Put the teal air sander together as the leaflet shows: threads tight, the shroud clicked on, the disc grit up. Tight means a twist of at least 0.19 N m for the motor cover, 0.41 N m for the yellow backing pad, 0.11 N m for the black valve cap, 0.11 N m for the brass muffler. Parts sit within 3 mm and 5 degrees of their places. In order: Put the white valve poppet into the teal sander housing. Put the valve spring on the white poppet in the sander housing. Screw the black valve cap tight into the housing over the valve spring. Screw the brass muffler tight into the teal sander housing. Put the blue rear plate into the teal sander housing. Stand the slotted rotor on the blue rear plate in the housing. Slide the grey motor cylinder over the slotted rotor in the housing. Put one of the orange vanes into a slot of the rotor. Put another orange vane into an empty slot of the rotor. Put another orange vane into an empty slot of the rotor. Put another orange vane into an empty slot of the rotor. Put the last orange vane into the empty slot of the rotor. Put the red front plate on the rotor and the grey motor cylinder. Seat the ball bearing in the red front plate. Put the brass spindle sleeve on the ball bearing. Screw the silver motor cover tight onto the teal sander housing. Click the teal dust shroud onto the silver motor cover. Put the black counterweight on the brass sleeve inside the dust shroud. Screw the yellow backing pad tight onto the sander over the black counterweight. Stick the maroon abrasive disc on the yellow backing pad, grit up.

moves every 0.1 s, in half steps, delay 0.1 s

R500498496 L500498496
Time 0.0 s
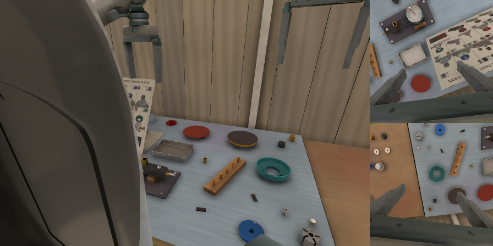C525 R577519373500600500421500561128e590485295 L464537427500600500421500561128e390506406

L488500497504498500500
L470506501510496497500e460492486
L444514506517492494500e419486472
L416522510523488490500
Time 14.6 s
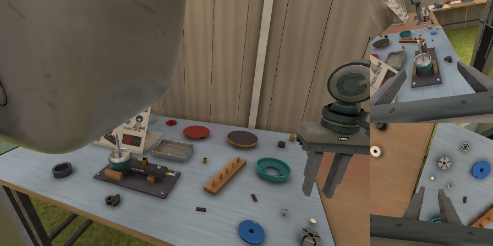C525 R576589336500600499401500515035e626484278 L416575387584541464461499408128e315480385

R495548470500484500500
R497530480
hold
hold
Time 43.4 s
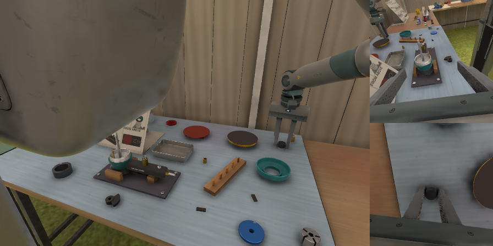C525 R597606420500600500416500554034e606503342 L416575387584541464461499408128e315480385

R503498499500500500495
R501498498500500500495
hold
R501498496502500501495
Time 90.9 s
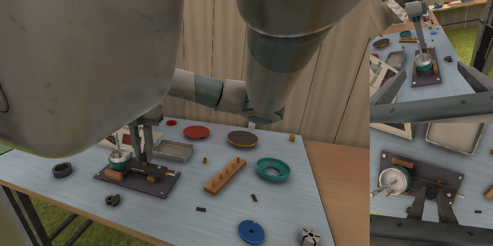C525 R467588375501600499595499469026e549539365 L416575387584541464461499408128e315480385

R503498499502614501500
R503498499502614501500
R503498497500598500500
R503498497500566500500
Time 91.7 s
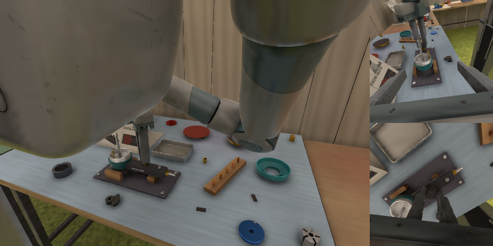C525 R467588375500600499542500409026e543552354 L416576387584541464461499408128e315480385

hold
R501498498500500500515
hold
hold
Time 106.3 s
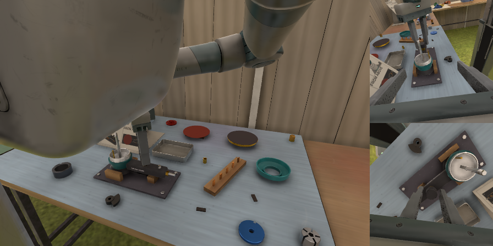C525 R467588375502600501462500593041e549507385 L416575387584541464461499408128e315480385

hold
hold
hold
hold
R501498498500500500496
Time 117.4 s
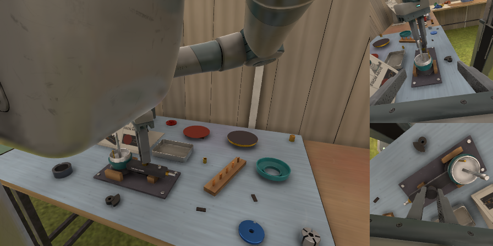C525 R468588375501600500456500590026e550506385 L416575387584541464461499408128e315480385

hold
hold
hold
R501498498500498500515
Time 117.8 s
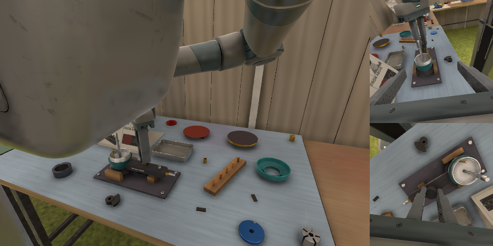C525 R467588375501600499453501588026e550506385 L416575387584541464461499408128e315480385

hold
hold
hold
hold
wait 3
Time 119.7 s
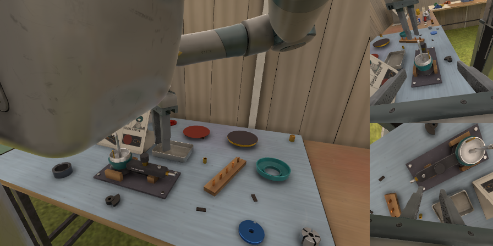C525 R484579381499600500446499584041e568496381 L416575387584541464461499408128e315480385

R633498544500490500500
R633498544501490498500
R633498544501490498500e590458435
R634498542501490498500
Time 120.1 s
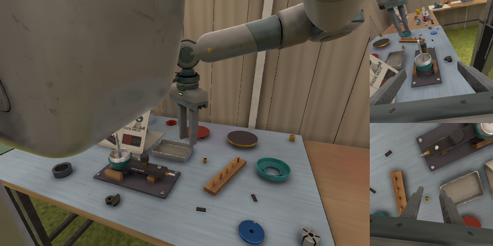C525 R504579388499600500441499581041e585490371 L416575387584541464461499408128e315480385

R631500544500490500500
R633502544500490500500
R632504546500492500500
R632508546501492498500
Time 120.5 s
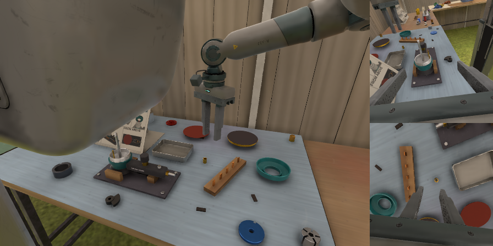C525 R524579395499600500437500577041e597485361 L416576387584541464461499408128e315480385

R632512546501494498500
R632514548503494499500
R630514547502494501500
R631514550502494501500
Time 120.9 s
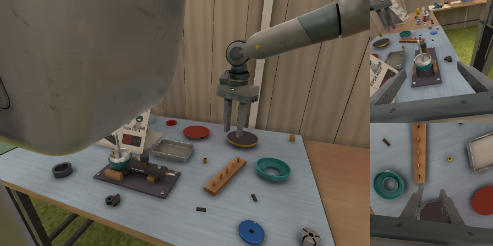C525 R544581402499600500434500575041e605483352 L416575387584541464461499408128e315480385

R631514550e519494473
R631514550501494498500
R631514550
R631514550501494498500
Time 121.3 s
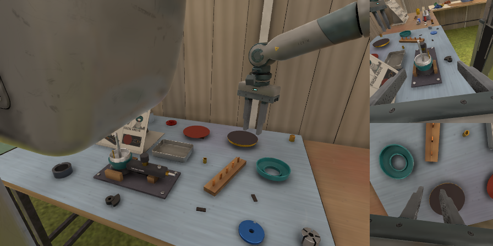C525 R563584410499600500432499573041e609482346 L416575387584541464461499408128e315480385

R632512548
R632514548503494499500
R632514548503494499500
R630514547
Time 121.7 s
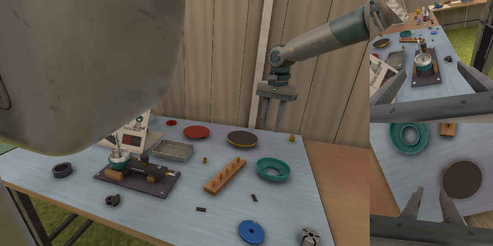C525 R583586418499600499430500571041e610483345 L416575387584541464461499408128e315480385

R627514548501494498500
R622522546
R607534545501496498500
R579546534
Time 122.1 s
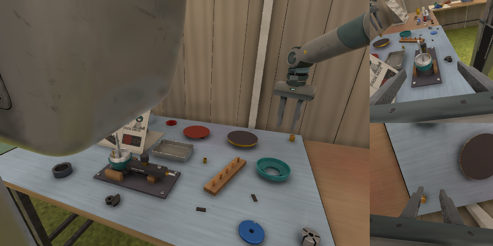C525 R602588426499600500427500569041e608487347 L416575387584541464461499408128e315480385

R551550523503498499500
R526540510
hold
hold
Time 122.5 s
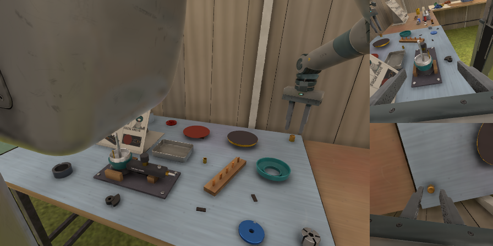C525 R613595431499600500426499568041e602493353 L416575387584541464461499408128e315480385

hold
hold
hold
hold
hold
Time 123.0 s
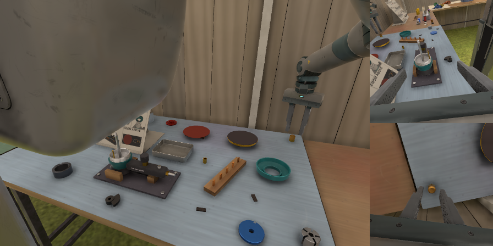C525 R613597431499600500426499568041e602494353 L416575387584541464461499408128e315480385

R498498499
hold
hold
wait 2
R501506496500500500503
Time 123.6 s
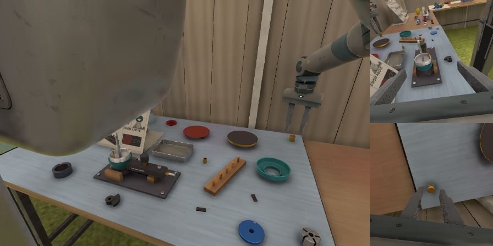C525 R613597431499600500426499568041e602494353 L416575387584541464461499408128e315480385

R501516496500500500497
R501530496498500499497
R501538498498500499497
R499538497498500499497
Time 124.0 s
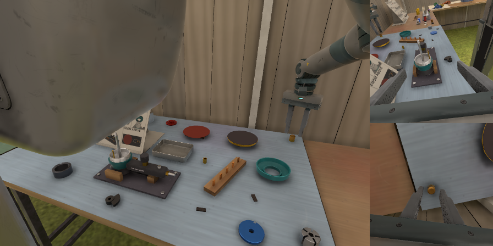C525 R613599431499600500426500568041e601496354 L416575387584541464461499408128e315480385

R501530498
R499518497501500498497
hold
R501502496
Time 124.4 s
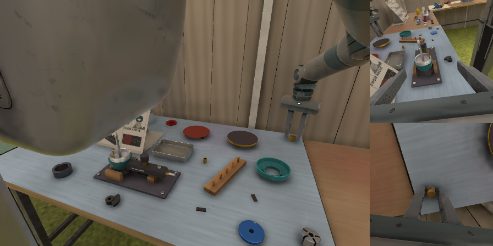C525 R613604431500600499426500568033e598499356 L416575387584541464461499408128e315480385

hold
hold
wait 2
R500498496500500500496
hold
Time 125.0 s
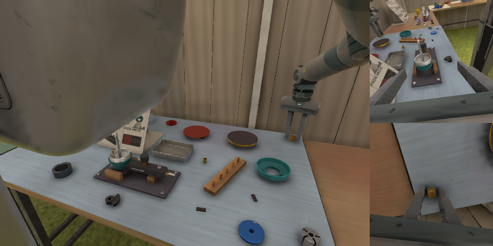C525 R613605431500600499426501568033e598499356 L416575387584541464461499408128e315480385

R501498496500500500496
R501498498
R501498498502500501496
hold
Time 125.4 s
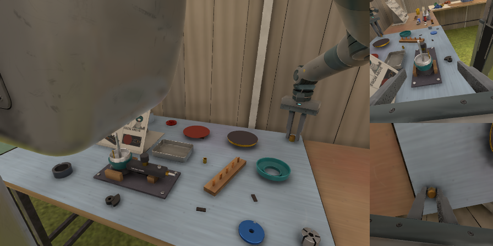C525 R613605431500600499426501568025e598499356 L416575387584541464461499408128e315480385

R500498496500500500496
hold
hold
R501498498
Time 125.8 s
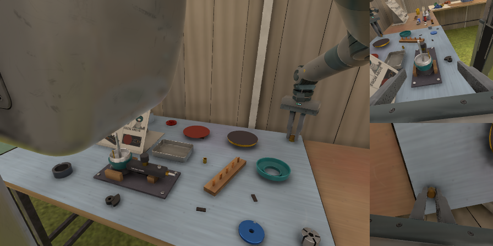C525 R613605431500600500426500568020e598499355 L416575387584541464461499408128e315480385

R501498498500500500496
hold
R499498497502500501505
hold
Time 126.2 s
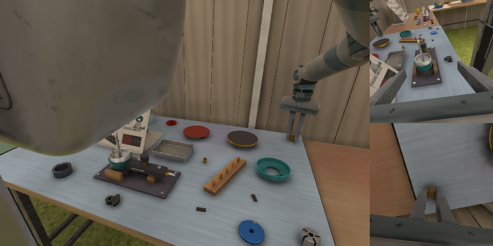C525 R613605431500600499426501568020e598499356 L416575387584541464461499408128e315480385

hold
hold
R501498496
hold
hold
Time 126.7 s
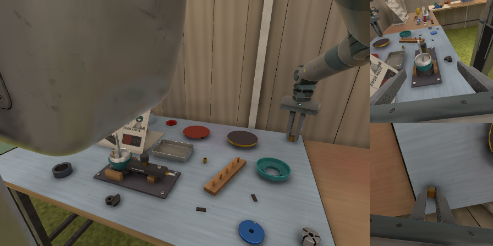C525 R613605431500600500426500568020e598499355 L416575387584541464461499408128e315480385

R501498496
R501498496
hold
R501498496
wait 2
R496476494500498500500
R490452492500496500500
R477422487500492500500
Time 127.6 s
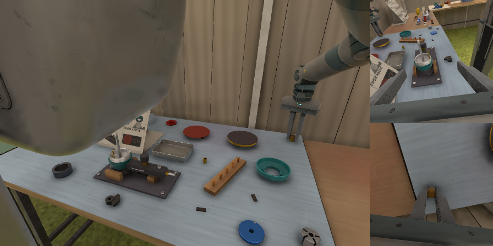C525 R613604431500600500426500568020e599499355 L416575387584541464461499408128e315480385

R461410478499486502500
R436420466499474502500e541436467
R413442455499464502500
R394462447499456502500
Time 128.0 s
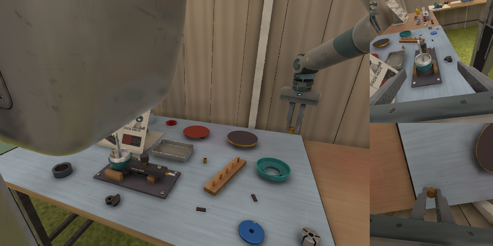C525 R609593429501600500422500563020e605490350 L416575387584541464461499408128e315480385

R385474442497454501500
R381478442497452501500
R377480440497452501500
R377478440499452502500
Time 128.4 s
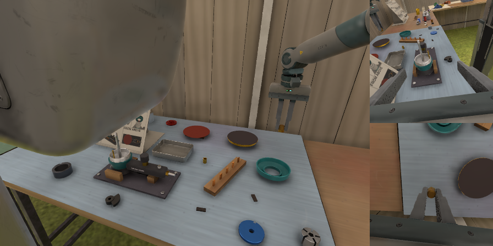C525 R592588421501600500410501543020e610484345 L416575387584541464461499408128e315480385

R377478440499452502500
R377478440499450502500
R380478439499450502500e491484516
R380480439499450502500
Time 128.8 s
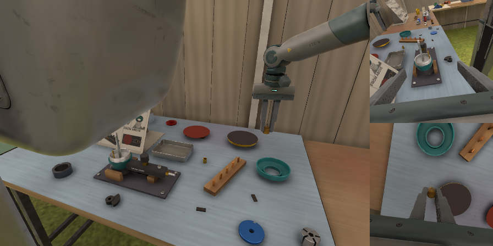C525 R573585413501600500402501519020e611482344 L416575387584541464461499408128e315480385

R381480438499452502500
R381482438499452502500
R382482440499452502500
R382482440497452501500
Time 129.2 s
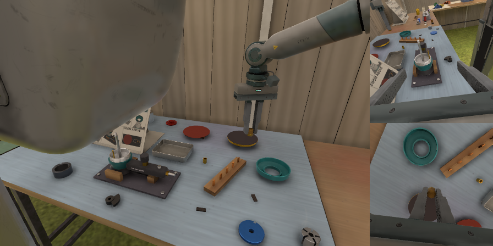C525 R555582404500600500400500493020e609480347 L416575387584541464461499408128e315480385

R381484442497452501500
R377486440499452502500
R375490442499452502500e446504567
R374494439500452500500
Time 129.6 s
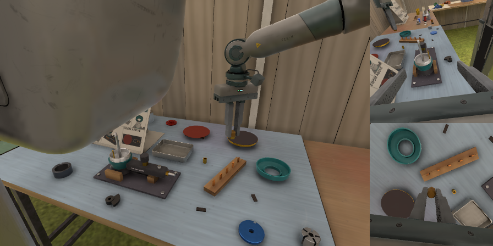C525 R537579395500600499405500468020e604480354 L416575387584541464461499408128e315480385

R374496439500450500500
R374496439500450500500
R373496441499452502500
R375496442499452502500
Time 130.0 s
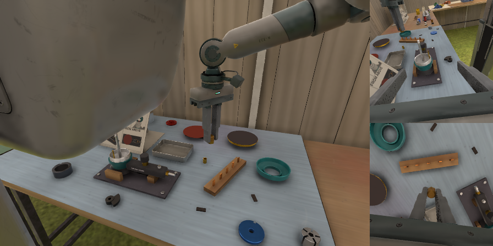C525 R517579387501600500417500445020e594481365 L416575387584541464461499408128e315481384

R375494442499452502500
R375494440499452502500
R379498441499452502500
R386512446499456502500
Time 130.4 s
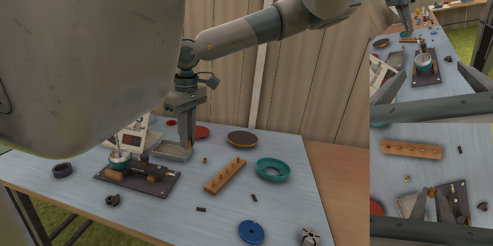C525 R498578378500600499433500426020e579484377 L416575387584541464461499408128e315481384

R399528456500460500500
R426542469500472500500
R454548482
R476538490501492503500
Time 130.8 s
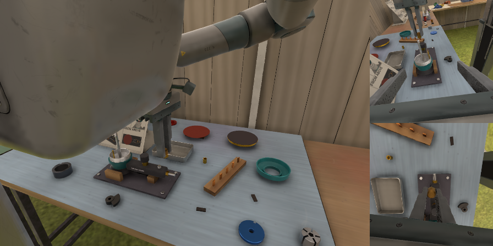C525 R482582371501600499451499413020e562490385 L416576387584541464461499408128e315481384

hold
hold
hold
hold
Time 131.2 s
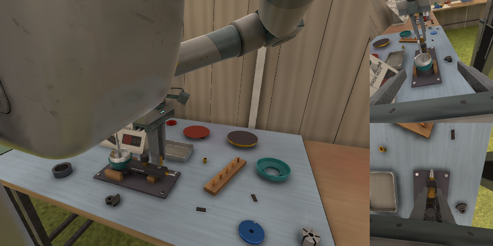C525 R479586370500600499454499411020e559494386 L416575387584541464461499408128e315481384

hold
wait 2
R503500497501500498500
R503504497
hold
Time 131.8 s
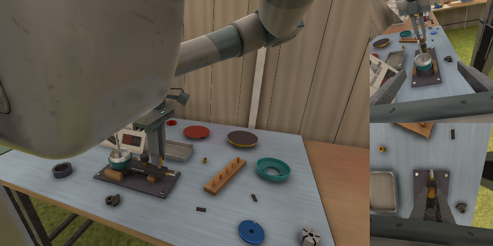C525 R479587370500600499454499411020e559494386 L416575387584541464461499408128e315481384

R501506498
R501504498
R501504498
R501504498
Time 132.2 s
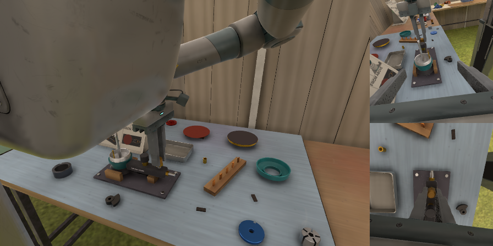C525 R479588370500600500454500411020e558494386 L416575387584541464461499408128e315481384

R501504496
R501504496
R501504496
R503504499
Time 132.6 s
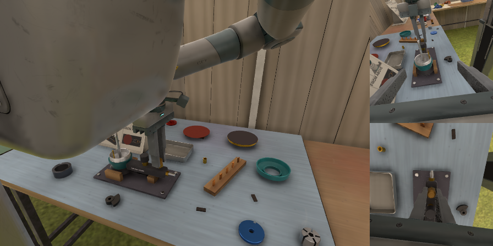C525 R479588370500600500454500411020e558495385 L416575387584541464461499408128e315481384

R503506499
R503506497
hold
R501498496
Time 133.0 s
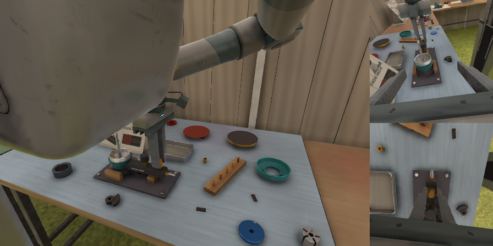C525 R479589370500600500454500411020e558495385 L416575387584541464461499408128e315481384

hold
hold
hold
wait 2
R503498497500500500506
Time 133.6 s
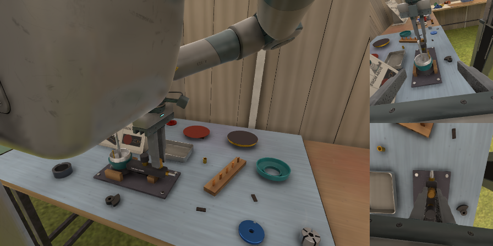C525 R479589370500600500454500411020e558495385 L416575387584541464461499408128e315481384

R503500497
R503502497
R503504497
R503506497501508498500
R503506497501528498500
R503504497501550498500
R503504497500568500500
R503502497500576500500
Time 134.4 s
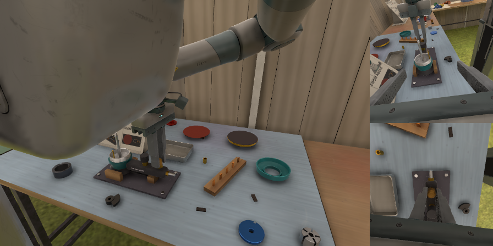C525 R479589370501600500445500416020e559497385 L416576387584541464461499408128e315481385

R503502497500580500500
R503502497500580500500
R503502497500580500500
R503502497500580500500
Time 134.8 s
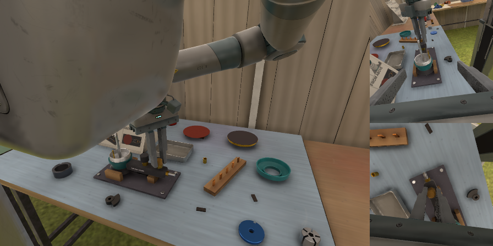C525 R479589370500600500417500444020e561503382 L416576387584541464461499408128e315481384

R503502497500582500500
R503502497500582500500
R503502497500582500500
R503504497500580500500
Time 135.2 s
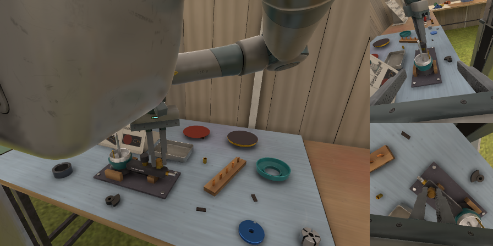C525 R479589371500600500401500483020e562509379 L416575387584541464461499408128e315481384

R503502497501580498500
R503502497501580498500
R503502497501580498500
R503504497500582500500
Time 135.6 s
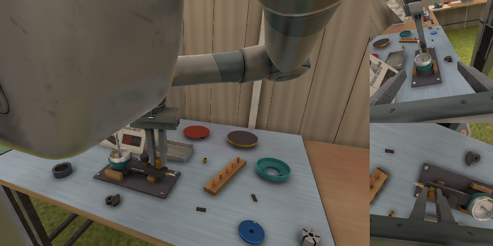C525 R479589371500600500403500524020e563515376 L416575387584541464461499408128e315481384

R503502497500582500500
R503502497500582500500
R503502497500580500500
R503504497501580498500
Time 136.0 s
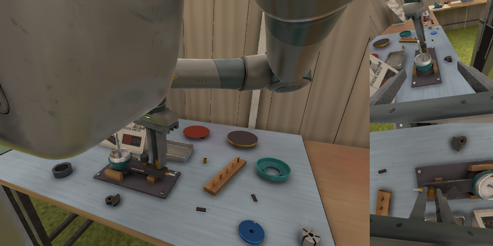C525 R479589371500600500422500562020e564522372 L416575387584541464461499408128e315481384

R503502497501580498500
R503502497501580498500
R503502497500582500500
R503504497500582500500
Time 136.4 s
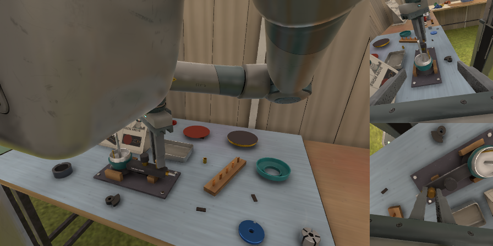C525 R479589371500600500453500588020e563528368 L416575387584541464461499408128e315481384

R503502497502582501500
R503502497502580501500
R503502497500580500500
R503504497500580500500
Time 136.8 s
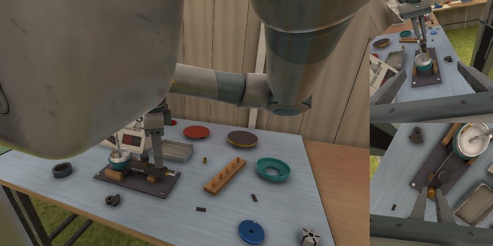C525 R479589371500600500494500600020e562534363 L416575387584541464461499408128e315481385

R503502497500582500500
R503502497501582498500
R503502497501582498500
R503504497501580498500
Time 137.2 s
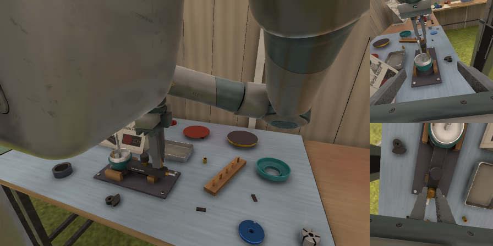C525 R479589371500600500535500594020e561541359 L416575387584541464461499408128e315481385

R503504497500580500500
R503502497500580500500
R503502497500580500500
R503502497500582500500
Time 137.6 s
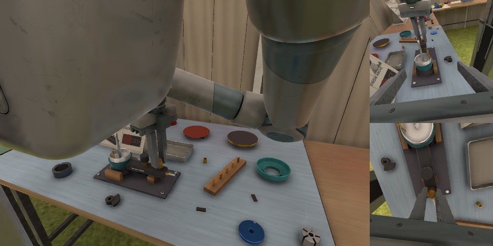C525 R479589370500600500570500572020e558547354 L416575387584541464461499408128e315481385

R503502497500582500500
R503502497501582498500
R503504497501580498500
R503504497501574498500
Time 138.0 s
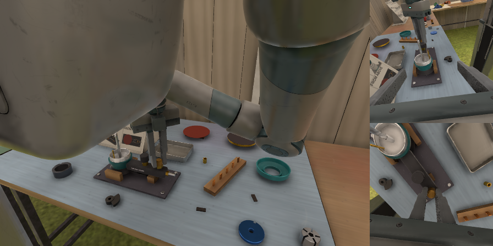C525 R479589370500600500593500537020e555552348 L416575387584541464461499408128e315481385

R503502497500552500500
R503502497500530500500
hold
hold
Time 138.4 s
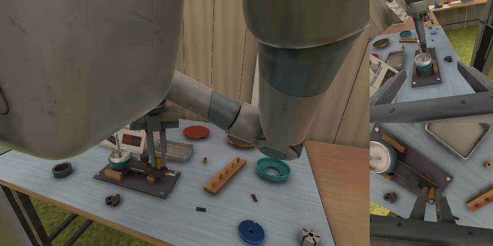C525 R479589370500600500600500506020e554553347 L416575387584541464461499408128e315481385

hold
hold
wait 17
R503502497501504498500
R503502497501516498500
